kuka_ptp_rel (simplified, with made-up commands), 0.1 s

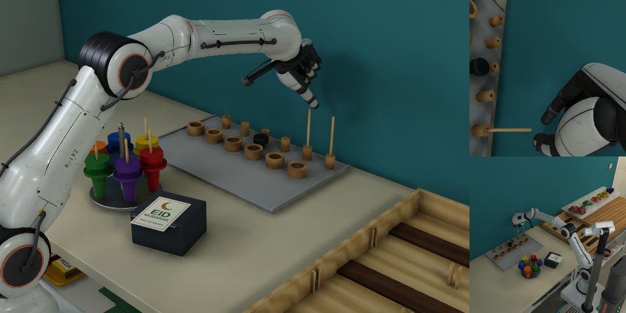R joints 2 37 62 23 40 -98, 911 30 177, 52 -27 -81, 56 82 9, 6, tips 21 47 177, 22 86 178, 9 62 106, -14 57 93, -30 55 84. Torso joints 422. Base. Camera -350 -895 779, 66 61 -44, 68 -73 0

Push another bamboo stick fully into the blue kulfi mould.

PTP_REL {A1 0.03, A2 -0.19, A3 1.00, A4 0.93, A5 -0.77, A6 -0.66}
GRIP(5.6)
